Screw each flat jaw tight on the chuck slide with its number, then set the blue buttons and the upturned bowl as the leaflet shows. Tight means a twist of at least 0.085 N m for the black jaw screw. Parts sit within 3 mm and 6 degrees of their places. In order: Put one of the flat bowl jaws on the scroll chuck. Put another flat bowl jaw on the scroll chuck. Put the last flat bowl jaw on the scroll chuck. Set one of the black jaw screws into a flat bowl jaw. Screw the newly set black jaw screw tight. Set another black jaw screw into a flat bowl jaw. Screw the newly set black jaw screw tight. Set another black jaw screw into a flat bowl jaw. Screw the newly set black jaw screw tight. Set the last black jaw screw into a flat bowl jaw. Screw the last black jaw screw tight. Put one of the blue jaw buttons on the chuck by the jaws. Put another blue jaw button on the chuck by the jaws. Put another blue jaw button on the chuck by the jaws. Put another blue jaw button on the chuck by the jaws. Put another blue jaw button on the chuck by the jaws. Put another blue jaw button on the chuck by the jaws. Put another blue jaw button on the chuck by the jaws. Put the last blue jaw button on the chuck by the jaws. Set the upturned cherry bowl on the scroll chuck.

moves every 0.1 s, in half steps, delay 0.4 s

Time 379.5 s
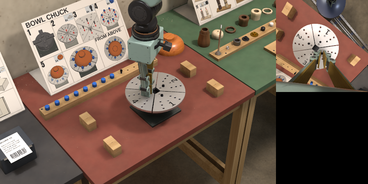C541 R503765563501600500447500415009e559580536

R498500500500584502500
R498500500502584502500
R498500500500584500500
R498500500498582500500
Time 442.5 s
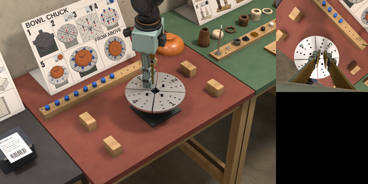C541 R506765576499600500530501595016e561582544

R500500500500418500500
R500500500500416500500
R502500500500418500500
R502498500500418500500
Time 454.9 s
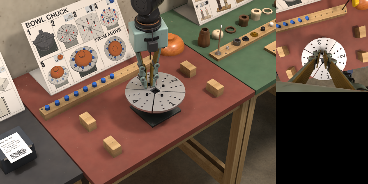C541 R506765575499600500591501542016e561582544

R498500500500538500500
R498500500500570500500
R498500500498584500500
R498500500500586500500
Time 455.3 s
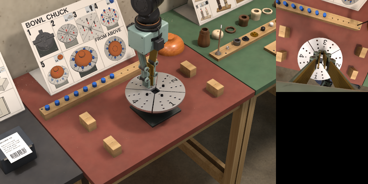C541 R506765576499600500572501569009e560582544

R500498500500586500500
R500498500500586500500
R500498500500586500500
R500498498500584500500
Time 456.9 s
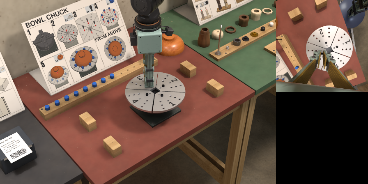C541 R505765576501600499493499400009e560582544

R500498500500584500500
R498498500498582498500
R500498500498582500500
R500498500500584500500
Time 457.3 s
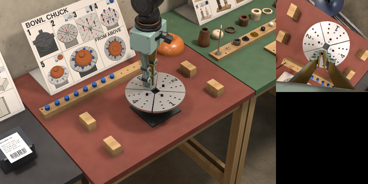C541 R505765576500600500438500422009e561582544

R500498500500584500500
R500498500500582500500
R500498500500582500500
R500498500500584500500
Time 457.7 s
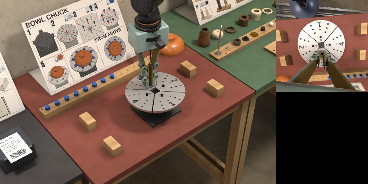C541 R506765576500600499404500472009e560582544

R500498500500584500500
R500498500500584500500
R500498500500582500500
R500498502500582500500
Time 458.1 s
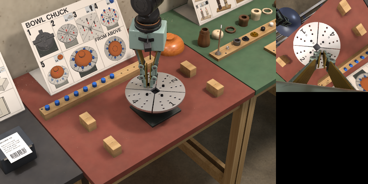C541 R506765576500600499405500532009e560582544

R500498502500582500500
R500498502500582500500
R500498500500584502500
R500498500500584502500
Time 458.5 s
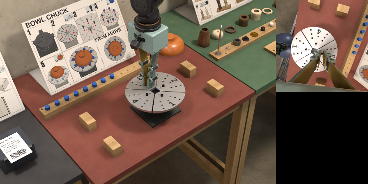C541 R506765576500600499441500581009e560582544

R500498500500582500500
R500498500500570498500
R500498500500538500500
hold
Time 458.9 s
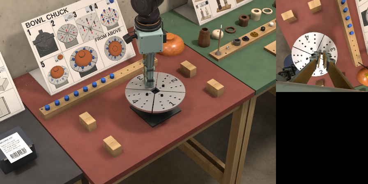C541 R506765576499600500499500600009e561582544

R500498500500500500500
hold
hold
hold
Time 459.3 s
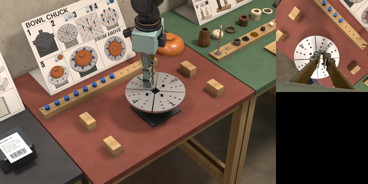C541 R506765576499600500531501595009e561582544

hold
hold
R500496500
hold
hold
R500496500500500500507
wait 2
R500500500
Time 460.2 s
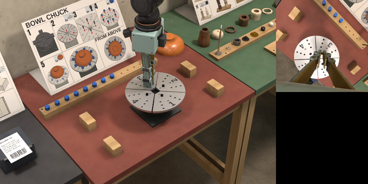C541 R506765576499600500530500595009e560582544

R500502500500488500500
R500502500500456500500
R500500500500428500500
R500500500500416500500
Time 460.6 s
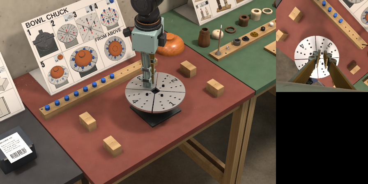C541 R506765576499600500530500595016e561581543

R500500500500416500500
R500500500500418500500
R500500500500416500500
R500500500500416500500
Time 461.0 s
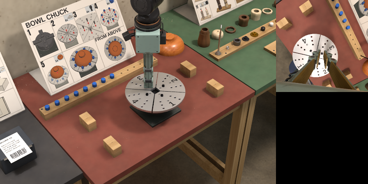C541 R506765576500600500487500599016e561582543

R500500500500416500500
R500500500500418500500
R502500500500416500500
R500500500500416500500
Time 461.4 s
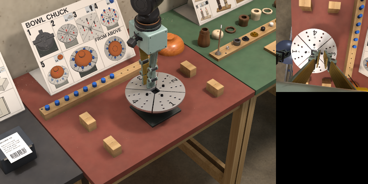C541 R506765576500600500432500573016e561582543

R500500500500416500500
R500500500500418500500
R500500500500418500500
R500500500500418500500
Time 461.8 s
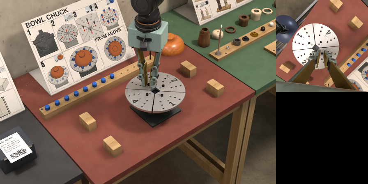C541 R506765576500600499402500520016e561582543

R500500500500416500500
R500500500500416500500
R500500500500416500500
R500500500500418500500
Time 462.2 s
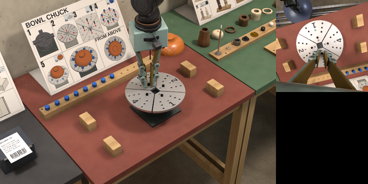C541 R505765576500600500408500460016e561582544

R500500500500418500500
R500500500500416500500
R500500500500416500500
R500500500500418500500
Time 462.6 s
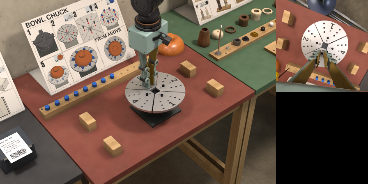C541 R505765576500600500448500414016e561582544

R500500500500418502500
R500500500500416502500
R500500500500416500500
R500500500500418500500
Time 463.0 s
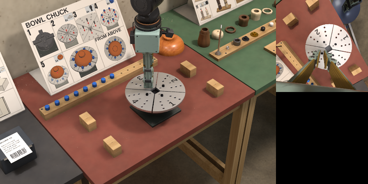C541 R505765576500600500507500400016e561582544

R500500500500418500500
R500500500502416500500
R500500500502416500500
R500500500500418500500
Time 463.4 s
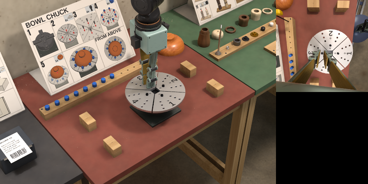C541 R505765576500600500563500423016e561582544

R500500500500418500500
R498500500500416500500
R500500500500416500500
R500500502500418500500
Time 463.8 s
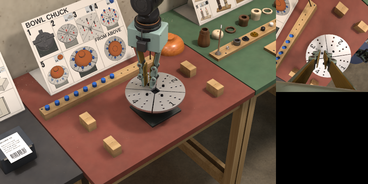C541 R505765576500600500596500474016e561582543

R500500500500418500500
R500500500500416500500
R500498500500436500492
hold
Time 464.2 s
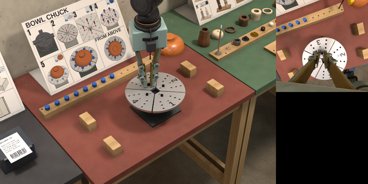C541 R505765576500600500594500534016e560582543

R500500500500514500500
R502500500500552500500
R500500500500576500500
R500502500500584500500
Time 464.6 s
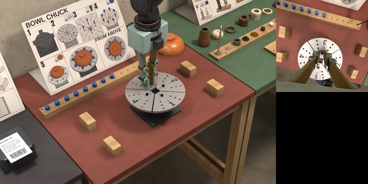C541 R506765576500600500570500571011e561581543

R500502500498584500500
R500502500500584502500
R500502500500584500500
R500502500500584500500
